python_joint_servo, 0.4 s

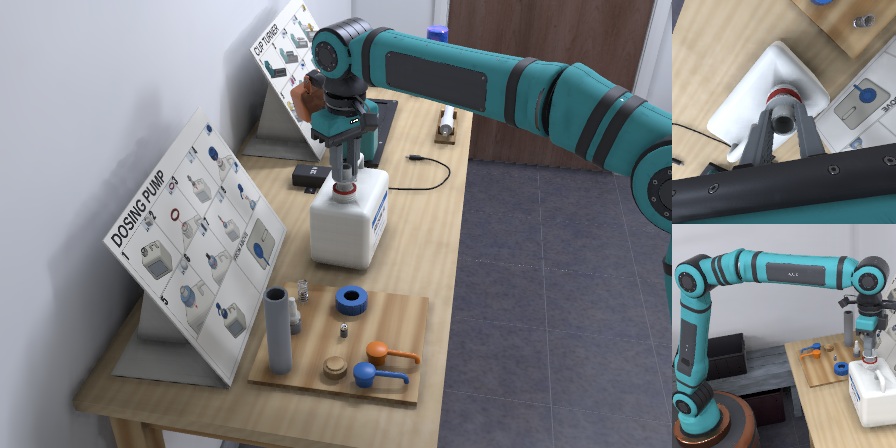R joints 15 15 78 0 86 7, 792 -193 188, 0 0 -100, 38 93 0, 24. Camera 297 756 815, 39 -72 -57, -88 -47 -1
arm.servo_j([0.258, 0.267, 1.361, -0.002, 1.504, 0.129])
arm.gripper.move(0.024)

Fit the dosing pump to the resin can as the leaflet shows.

arm.servo_j([0.259, 0.269, 1.378, 0.001, 1.488, 0.127])
arm.gripper.move(0.017)
